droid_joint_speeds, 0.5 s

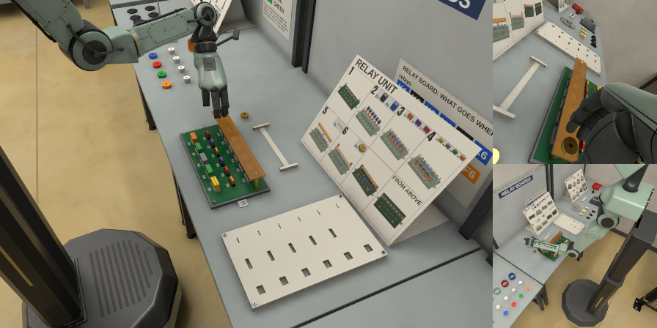R joints -17 17 74 -33 -109 115, 546 20 89, 0 0 -100, -24 -97 0, 43, tips 18 22 149, 31 84 150, 8 85 150, -14 49 75. Torso joints 813. Base. Camera 228 -876 784, 30 64 -71, 91 -42 -1

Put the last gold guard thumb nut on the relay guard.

[0.00, 0.01, 0.07, -0.02, -0.05, -0.07, 0.67, -0.001, 0.024, 0.000, 0.000, 0.000, 0.000, 0.000, 0.000, 0.000, 0.000, 0.000, 0.005, 0.001, 0.000, 0.000, 0.000]
